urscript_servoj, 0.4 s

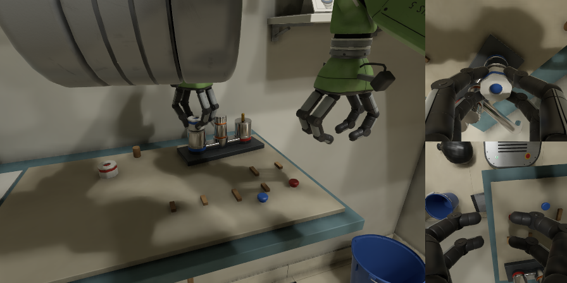R joints -13 -53 83 86 112 157 35, 342 -138 138, 0 0 -100, 0 100 0, 35, tips 19 -26 131, 18 25 131, -18 24 130, -18 -25 131. L joints -13 18 52 33 46 -128 -76, 594 81 112, 1 -1 -100, 70 71 0, 19, tips 19 17 144, 18 -18 144, -18 -18 144, -18 18 144. Torso joints 790. Base. Camera -35 187 336, 89 -21 -41, -24 -97 -3
servoj([-0.2226, -0.9236, 1.4405, 1.5096, 1.9576, 2.7410, 0.6075]) # right
rq_move(184) # right
set_thumb([0.019, -0.026, 0.131]) # right
set_index([0.018, 0.025, 0.131]) # right
set_middle([-0.018, 0.024, 0.130]) # right
set_ring([-0.018, -0.025, 0.131]) # right
servoj([-0.2188, 0.3057, 0.9059, 0.5796, 0.7999, -2.2297, -1.3344]) # left
rq_move(217) # left
set_thumb([0.019, 0.017, 0.144]) # left
set_index([0.018, -0.018, 0.144]) # left
set_middle([-0.018, -0.018, 0.144]) # left
set_ring([-0.018, 0.018, 0.144]) # left
set_torso([0.790])
set_base([0.000, 0.000, 0.0000])

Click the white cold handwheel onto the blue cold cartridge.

servoj([-0.2223, -0.9222, 1.4465, 1.5023, 1.9551, 2.7438, 0.6047]) # right
servoj([-0.2194, 0.3142, 0.8784, 0.5960, 0.8034, -2.2399, -1.3297]) # left
rq_move(248) # left
set_thumb([0.017, -0.007, 0.132]) # left
set_index([0.018, 0.019, 0.123]) # left
set_middle([-0.016, 0.018, 0.124]) # left
set_ring([-0.016, -0.018, 0.124]) # left
set_base([0.000, 0.000, -0.0002])
